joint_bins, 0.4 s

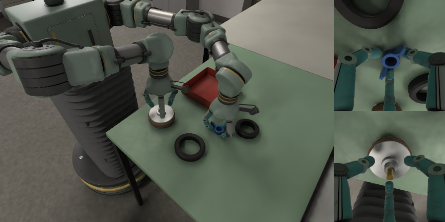R joints 104 0 -103 93 -104 92 -17, 431 86 69, 0 0 -100, -18 -98 0, 60, tips 0 -38 146, 33 19 147, -33 19 147. L joints 89 24 -93 63 -122 104 -23, 624 186 14, 0 0 -100, 86 -50 0, 40, tips 0 31 144, 23 -12 145, -24 -13 145. Torso joints 256. Camera 804 -247 582, -49 47 -73, 72 69 -3

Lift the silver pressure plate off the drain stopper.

124 128 126 128 125 125 130 108 128 128 128 128 128 128 128 128 128 145 128 125 129 133 142 122 217 128 149 129 148 116 128 108 116 128 128
